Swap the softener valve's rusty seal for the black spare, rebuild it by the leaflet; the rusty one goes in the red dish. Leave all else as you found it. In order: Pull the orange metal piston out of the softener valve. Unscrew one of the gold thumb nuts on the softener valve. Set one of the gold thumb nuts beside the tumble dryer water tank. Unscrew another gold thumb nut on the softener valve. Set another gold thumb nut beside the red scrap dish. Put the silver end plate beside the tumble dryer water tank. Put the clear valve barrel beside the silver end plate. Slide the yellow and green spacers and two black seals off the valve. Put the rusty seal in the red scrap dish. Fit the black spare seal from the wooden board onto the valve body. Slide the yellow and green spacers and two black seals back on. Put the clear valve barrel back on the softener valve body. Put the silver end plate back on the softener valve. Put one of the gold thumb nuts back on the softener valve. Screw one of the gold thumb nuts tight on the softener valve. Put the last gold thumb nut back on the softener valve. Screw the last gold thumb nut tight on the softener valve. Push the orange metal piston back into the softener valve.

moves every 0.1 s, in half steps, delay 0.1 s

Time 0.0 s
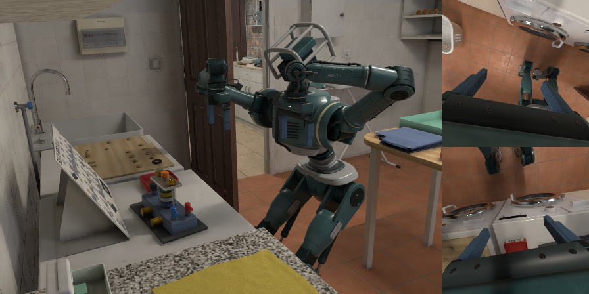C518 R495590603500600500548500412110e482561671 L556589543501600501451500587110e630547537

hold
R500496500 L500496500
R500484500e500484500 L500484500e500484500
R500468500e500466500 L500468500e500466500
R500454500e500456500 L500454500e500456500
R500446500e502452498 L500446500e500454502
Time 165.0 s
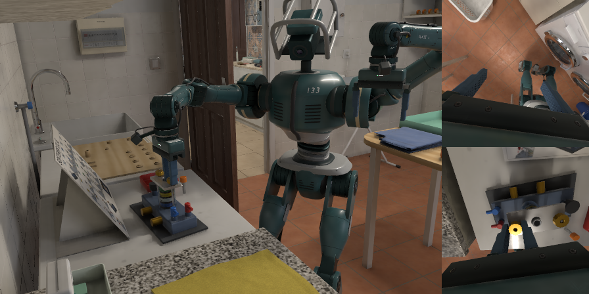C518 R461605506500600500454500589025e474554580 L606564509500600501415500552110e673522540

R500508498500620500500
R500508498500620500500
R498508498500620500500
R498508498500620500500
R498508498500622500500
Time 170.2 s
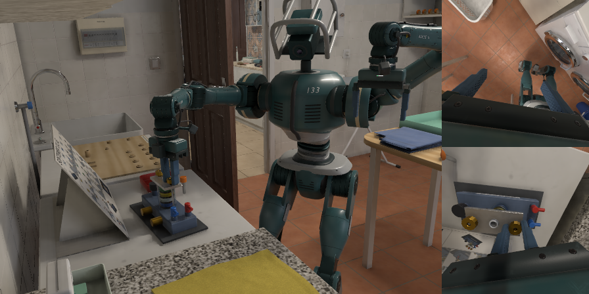C518 R461605507500600500571500430024e474557580 L605564509500600501415500552110e673522540

R500500498500620500500e504492499
R500500498500620500500
R500500498500618500500
R500500498500618500500
R500500498500620500500
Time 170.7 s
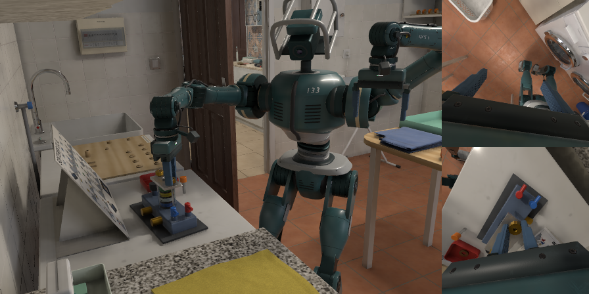C518 R461605507500600500469500405024e474555580 L605564509500600501415500552110e673522540

R501500496500620500500
R499500496500620500500
R499500496500620500500
R499500496500620500500
R499500496498620502500
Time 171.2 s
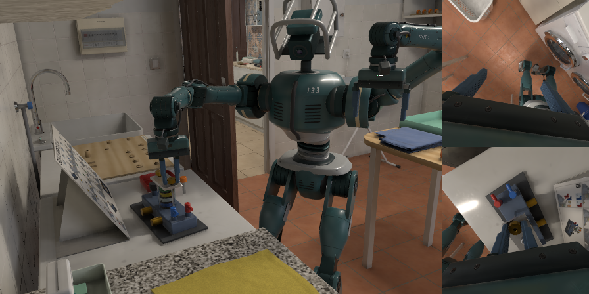C518 R462605506500600501401500486024e475555580 L605564509500600501415500552110e673522540

R499500496498620502500
R500500498500618500500e504492501
R500500498500618500490
R500500498500620500500
R502500498500620500500
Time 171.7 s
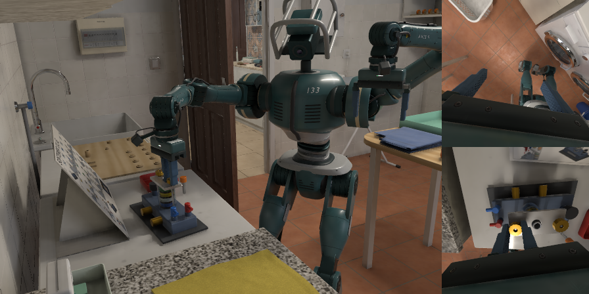C518 R461605506500600500445500583023e475554580 L605564509500600501415500552110e673522540

R502500498500620500500
R502500498500618500500
R503500497500618500500
R503500497500620500500
R501500496500620500500
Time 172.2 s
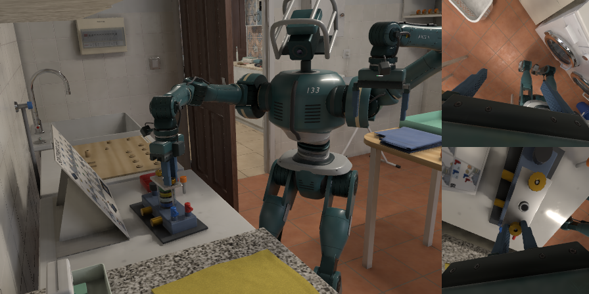C518 R460605506500600500551500586023e475553580 L605564509500600501415500552110e673522540

R501500496500610500500e506490499
R501500496500570500500
hold
R501500496498504500500
hold
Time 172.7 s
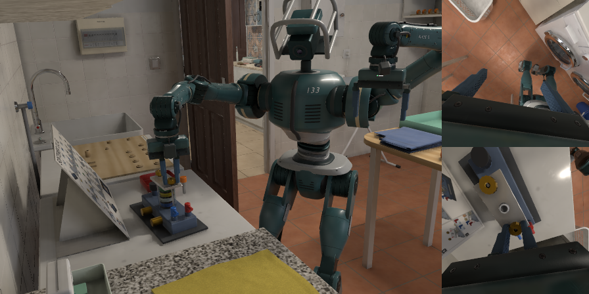C518 R460605507500600500596500527023e475551580 L605564509500600501415500552110e673522540

hold
R501500496498498500515
R501500496500498500511
hold
hold
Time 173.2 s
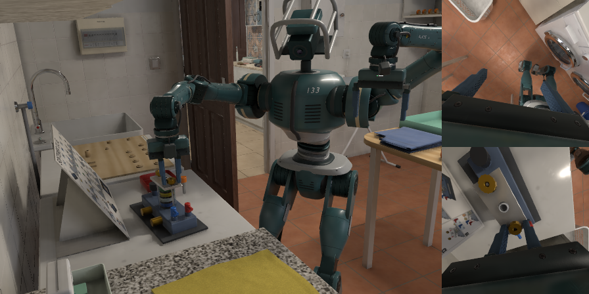C518 R460605507500600500596500527034e476551580 L605564509500600501415500552110e673522540

R498500500498492500500
R500500500498450500500
R500500500500406500500
R500500500500386500500
R500500500500382500500
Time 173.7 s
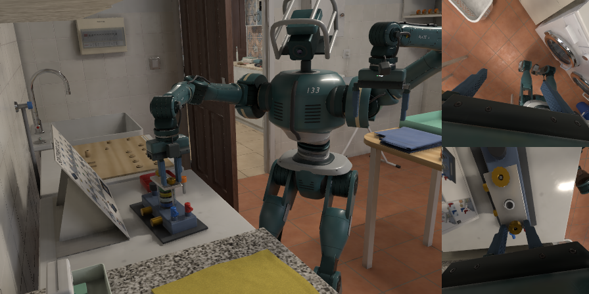C518 R460605506501600500580500560034e475552580 L605564509500600501415500552110e673522540

R500500500500380502500
R498500500500380502500
R500500500500380500500
R500500500500380500500
R500500500500382500500
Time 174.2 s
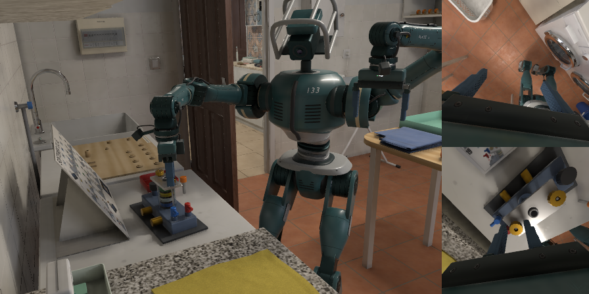C518 R461605506500600500481500598034e475553580 L605564509500600501415500552110e673522540

R500500500500382500500
R500500500500380500500
R500500500500380500500
R500500500500380500500
R500500500500380500500
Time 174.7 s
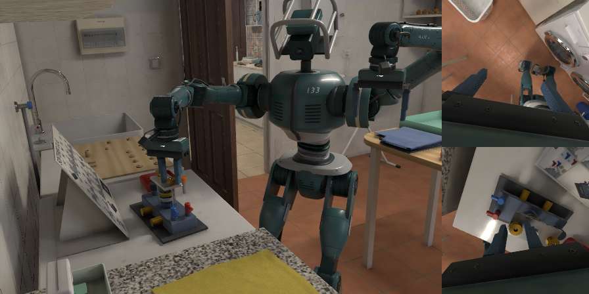C518 R461605506500600500403500526034e474555580 L605564509500600501415500552110e673522540

R500500500500382500500
R500500500500382500500
R500500500500380500500
R500500500500380500500
R500500500500380500500
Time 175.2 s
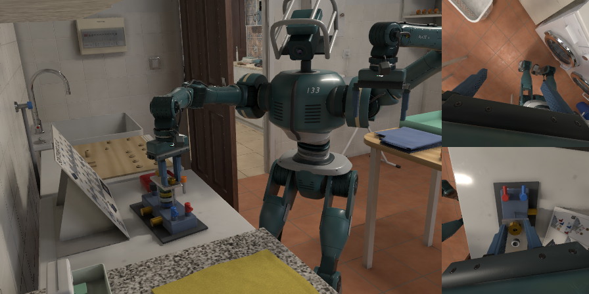C518 R462605506500600500435500424034e474556580 L605564509500600501415500552110e673522540

R500500500500380500500
R500500500500380500500e500496500
R500500500500382500500
R500500498500382500500
R500500500500388500500
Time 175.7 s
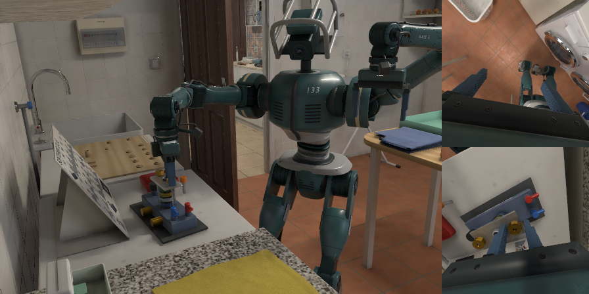C518 R461605507500600499540500408034e474556580 L605564509500600501415500552110e673522540

R500500500500430500500
R500500500500476500500
hold
hold
R500500500500500500482
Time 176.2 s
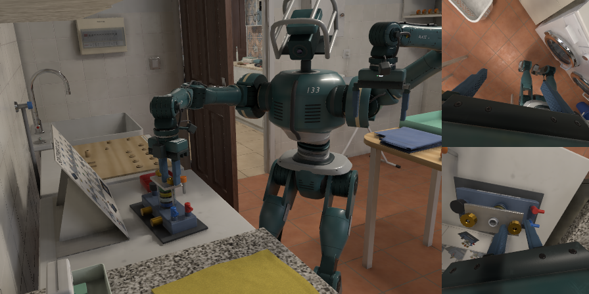C518 R461605507500600499581499442034e474556580 L605564509500600501415500552110e673522540

hold
hold
hold
R500500498500508500500
R500500500500550500500
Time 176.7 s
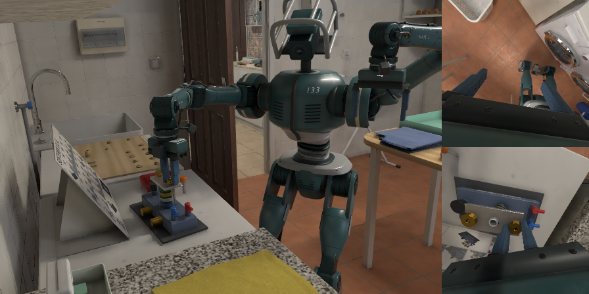C518 R461605507500600500581500441023e474556580 L605564509500600501415500552110e673522540

R500500500500596500490
R502502500500616500500
R502502498500618500500
R502500498500618500500
R502500498500620500500
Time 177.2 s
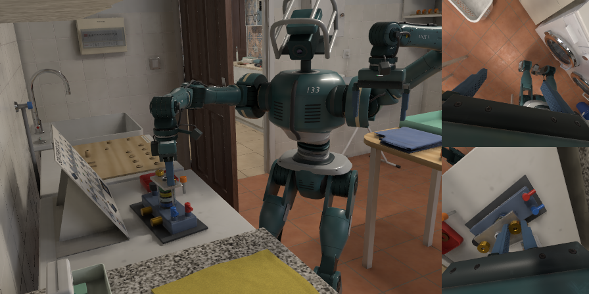C518 R461605507500600500502500400023e474556580 L605564509500600501415500552110e673522540

R503500497500620500500
R503502497500618500500
R503502497500618500500e504494499
R503500497500620500500
R501502496500620500500
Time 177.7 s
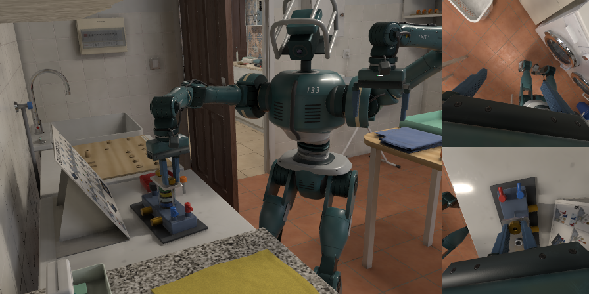C518 R462605507500600500411500454023e474555580 L605564509500600501415500552110e673522540

R501502494500620500500
R501502494498620500500
R501502496498618500500
R499502496498618500500
R499502496500620500500
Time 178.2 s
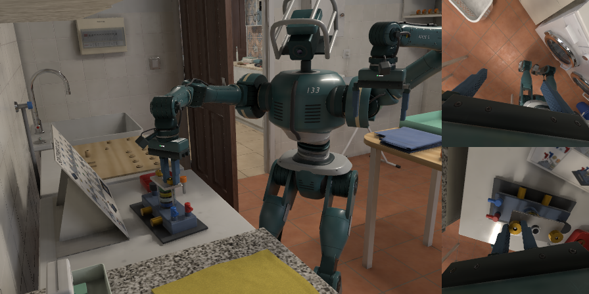C518 R461605506500600501420500560023e474554580 L605564509500600501415500552110e673522540

R499500496500620500500e507490497
R499500496500620502500
R499500496500620502500
R498500498500620500500
R498500498500620500500
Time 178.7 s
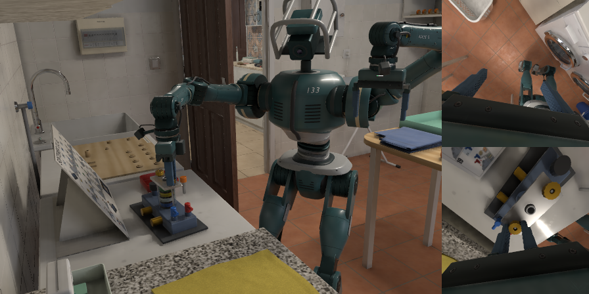C518 R461605506501600500520500598023e475553580 L605564509500600501415500552110e673522540

R498500500500620500500
R498500500500620500500
R498500500500612500500
R498500500500570500500
hold
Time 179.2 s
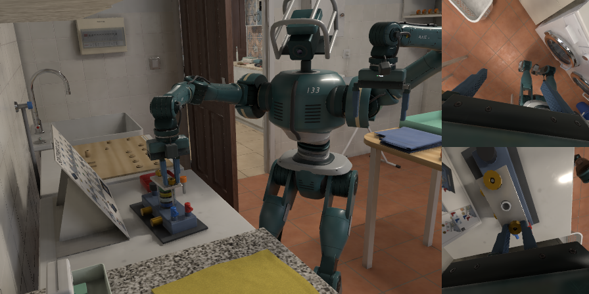C518 R460605507501600500595500531023e475552580 L605564509500600501415500552110e673522540

R500500500500504500500
hold
hold
R500500500500500500514
R500500500500500500511
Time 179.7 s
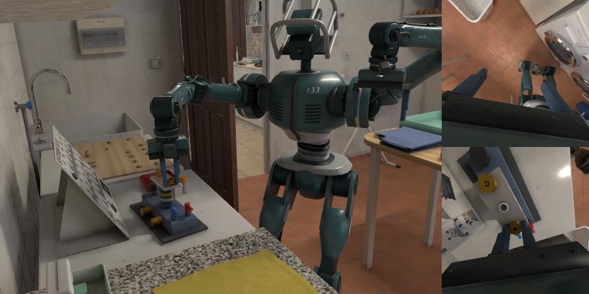C518 R460605507501600500596500527024e475551580 L605564509500600501415500552110e673522540

hold
hold
R500500500500490500500
R500502500500450500500
R500502500500406500500
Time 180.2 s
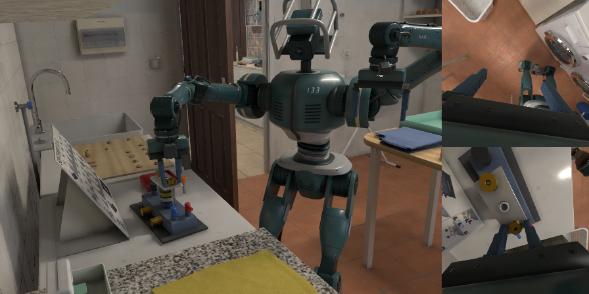C518 R460605507501600500594500534034e475552580 L605564509500600501415500552110e673522540

R500500500500386500500
R500498502500382500500
R500500500500380502500
R500502498500380502500
R500500498500380500500
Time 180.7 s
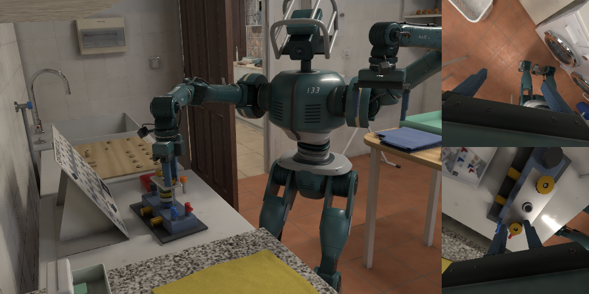C518 R461606506500600500515500599034e475553580 L605564509500600501415500552110e673522540

R500500500500380500500
R500500500500380500500
R500500500500382500500
R500500500500382500500
R500500500500380500500
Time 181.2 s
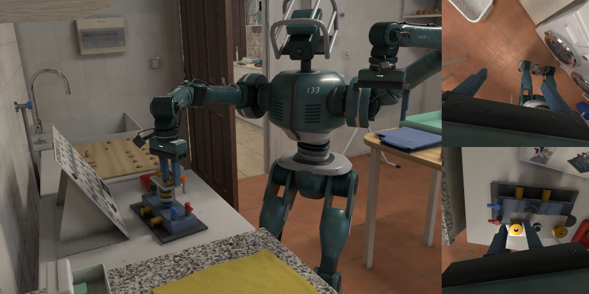C518 R461606505500600500417500556034e474554580 L605564509500600501415500552110e673522540

R500500500500380500500
R500500500500380500500
R500500500500382500500e502496502
R500500500500382500500
R500500500500380500500
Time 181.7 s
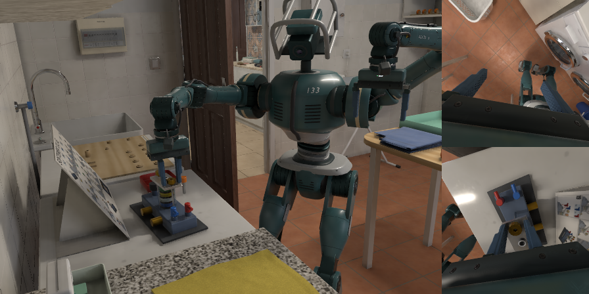C518 R462606506500600500413500450034e474555580 L605564509500600501415500552110e673522540

R500500500500380500500
R500500500500380500500
R500500500500380500500
R500500500500382500500
R500500502500382500500
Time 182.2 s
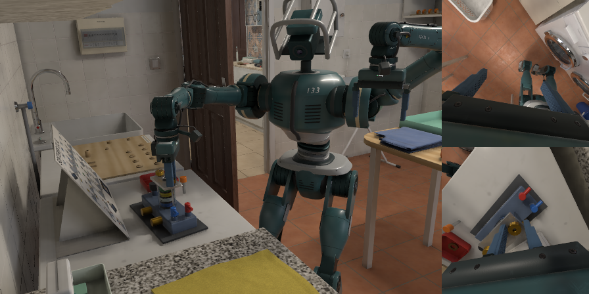C518 R462605507500600499508499400034e474556580 L605564509500600501415500552110e673522540

R500500502500380500500
R500500500500388500500
R500500500500430500500
hold
hold
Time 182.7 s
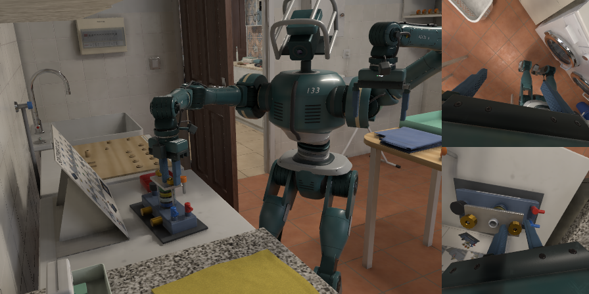C518 R461606507500600499581499442034e473557581 L605564509500600501415500552110e673522540

hold
R500500500500500500482
hold
hold
hold
hold
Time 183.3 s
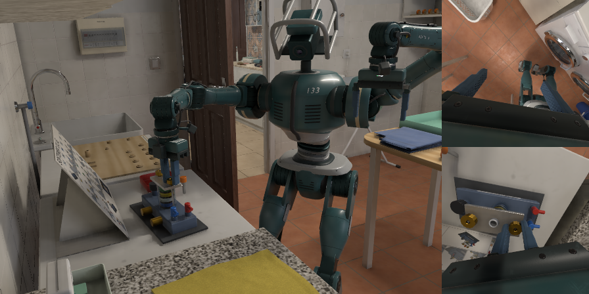C518 R461606507500600500581499442024e473557581 L605564509500600501415500552110e673522540

hold
R500500500500528500490
R500500498500574500500
R500500498500608500500
R500500498500618500500
R500500498500618500500
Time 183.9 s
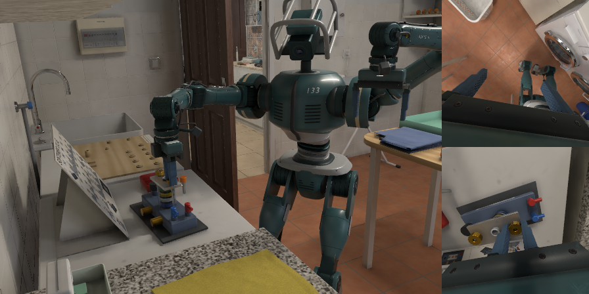C518 R461606507500600500535500406024e474557580 L605564509500600501415500552110e673522540

R500500498500618500500
R500500498500620500500e504488499
R500500498500620500500
R500500498500620500500
R500500498500620500500
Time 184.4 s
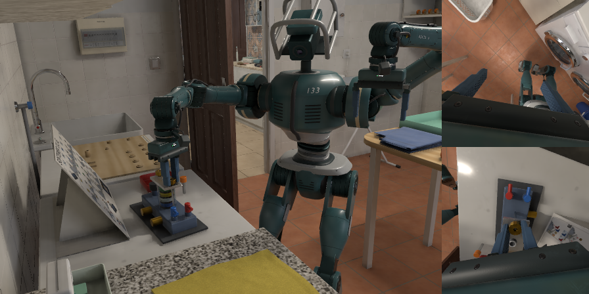C518 R462606507500600500431500427024e474555580 L605564509500600501415500552110e673522540

R500500498500620500500
R500500498500618500500
R500500498500618500500
R500500498500620500500
R500502498500620500500
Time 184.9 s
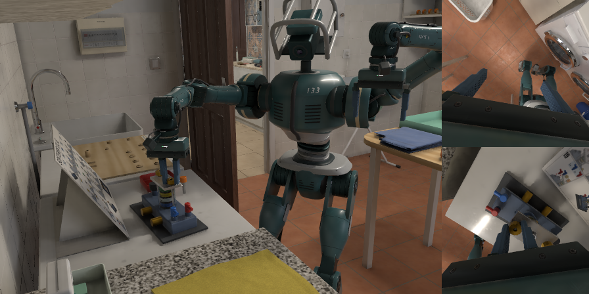C518 R461606506500600501405500530024e475554580 L605564509500600501415500552110e673522540

R500502498500620502500
R500502498500620502500
R500502498500620500500
R500502498500618500500
R500500498500618500500
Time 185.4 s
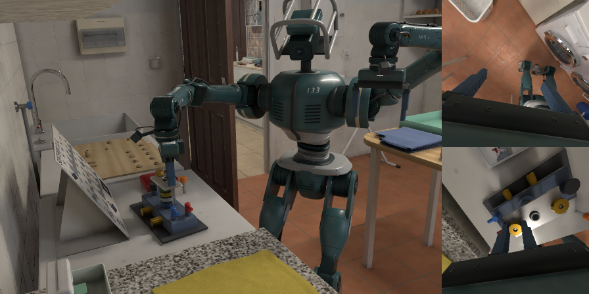C518 R461606506500600500487500599023e475554580 L605564509500600501415500552110e673522540

R500500498500620500500
R500500498500620500500
R500500498500620500500
R501500496500620500500e506490499
R501500496500592500500
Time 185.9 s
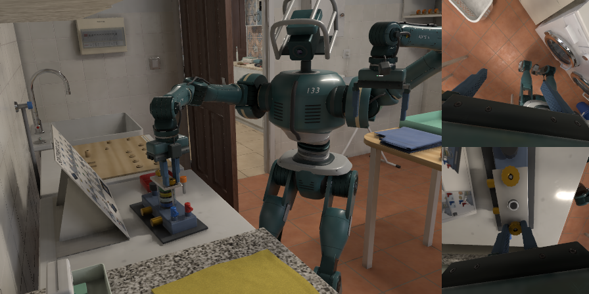C518 R460606507500600500583499555023e475553580 L605564509500600501415500552110e673522540

R501500496500544500500
hold
hold
R501500496498500500514
R501500496498500500511
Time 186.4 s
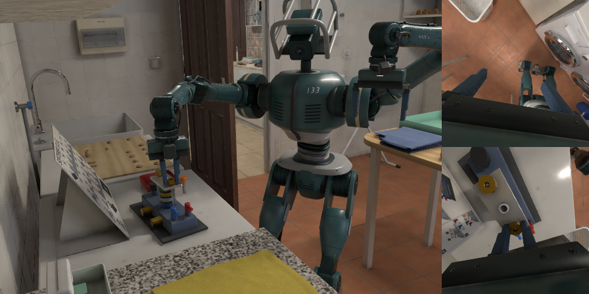C518 R460606507501600500596499527023e476552580 L605564509500600501415500552110e673522540

hold
hold
R500500502500490500500
R500500500500450500500
R500500500500406500500
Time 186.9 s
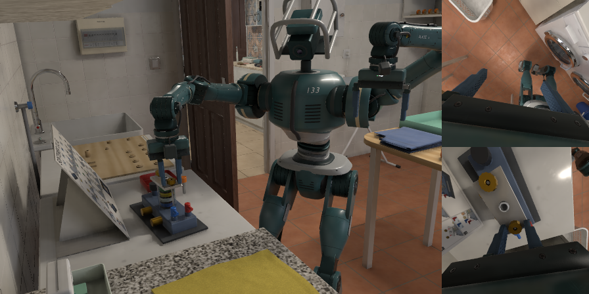C518 R460606506501600500594499534034e475551580 L605564509500600501415500552110e673522540

R500500500500384502500
R498500500500382502500
R498500500500382500500
R500500500500380500500
R500500500500380500500
